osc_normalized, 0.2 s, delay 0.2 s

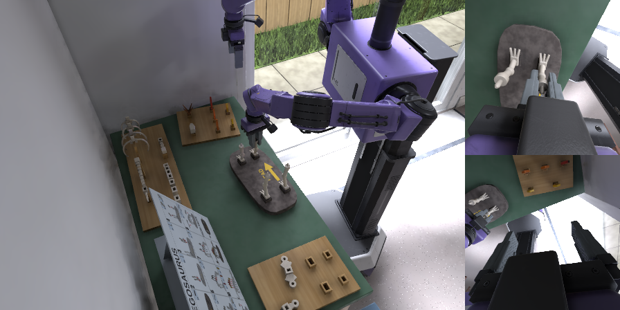R 429 -290 1114, 0 0 -100, 0 -100 0, 94. L 415 -60 884, 0 0 -100, -96 -27 0, 17. Base. Camera 661 829 1822, -12 -67 -74, -98 22 -4

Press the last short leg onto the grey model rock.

[0.000, 0.000, 0.000, 0.000, 0.000, 0.000, -1.00, -0.001, -0.002, -0.005, 0.000, 0.000, 0.000, 0.17, 0.000, 0.000, 0.000]
